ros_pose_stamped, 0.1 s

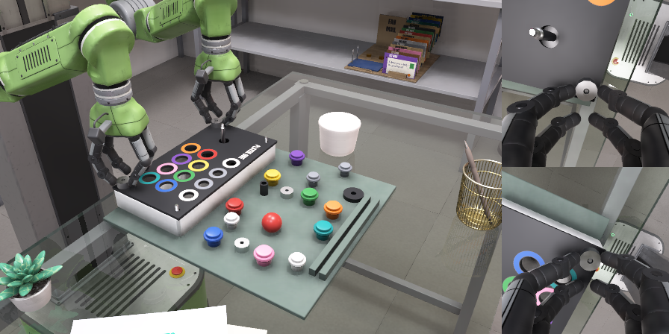R 324 -124 69, 0 0 -100, -92 -40 0, 21, tips 19 -12 147, 18 25 147, -18 13 147, -18 -10 147. L 331 146 69, -1 0 -100, -98 -22 1, 22, tips 19 20 146, 18 -18 147, -18 -13 147, -18 12 147. Base. Camera 912 -600 551, -47 69 -55, 84 55 -2
right_pose: {position: {x: 0.3245, y: -0.1240, z: 0.0689}, orientation: {x: -0.837, y: 0.547, z: 0.001, w: 0.000}}
right_gripper: {position: 0.0213}
right_thumb: {thumb_x: 0.0188, thumb_y: -0.0124, thumb_z: 0.1468}
right_index: {index_x: 0.0184, index_y: 0.0249, index_z: 0.1469}
right_middle: {middle_x: -0.0184, middle_y: 0.0130, middle_z: 0.1468}
right_ring: {ring_x: -0.0184, ring_y: -0.0105, ring_z: 0.1471}
left_pose: {position: {x: 0.3310, y: 0.1463, z: 0.0685}, orientation: {x: 0.780, y: -0.626, z: -0.002, w: 0.002}}
left_gripper: {position: 0.0224}
left_thumb: {thumb_x: 0.0187, thumb_y: 0.0203, thumb_z: 0.1465}
left_index: {index_x: 0.0184, index_y: -0.0181, index_z: 0.1470}
left_middle: {middle_x: -0.0184, middle_y: -0.0127, middle_z: 0.1466}
left_ring: {ring_x: -0.0184, ring_y: 0.0119, ring_z: 0.1469}
base: {forward: 0.0000, left: 0.0000, turn_left: 0.000}

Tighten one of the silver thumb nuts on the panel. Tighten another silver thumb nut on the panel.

right_pose: {position: {x: 0.3244, y: -0.1241, z: 0.0688}, orientation: {x: -0.837, y: 0.547, z: 0.001, w: 0.000}}
right_gripper: {position: 0.0210}
right_thumb: {thumb_x: 0.0188, thumb_y: -0.0134, thumb_z: 0.1468}
right_index: {index_x: 0.0184, index_y: 0.0240, index_z: 0.1465}
right_middle: {middle_x: -0.0184, middle_y: 0.0080, middle_z: 0.1468}
right_ring: {ring_x: -0.0184, ring_y: -0.0045, ring_z: 0.1471}
left_pose: {position: {x: 0.3309, y: 0.1463, z: 0.0683}, orientation: {x: 0.780, y: -0.626, z: -0.002, w: 0.002}}
left_gripper: {position: 0.0218}
left_thumb: {thumb_x: 0.0187, thumb_y: 0.0204, thumb_z: 0.1463}
left_index: {index_x: 0.0184, index_y: -0.0174, index_z: 0.1467}
left_middle: {middle_x: -0.0184, middle_y: -0.0077, middle_z: 0.1466}
left_ring: {ring_x: -0.0184, ring_y: 0.0060, ring_z: 0.1469}
base: {forward: 0.0001, left: -0.0001, turn_left: 0.000}
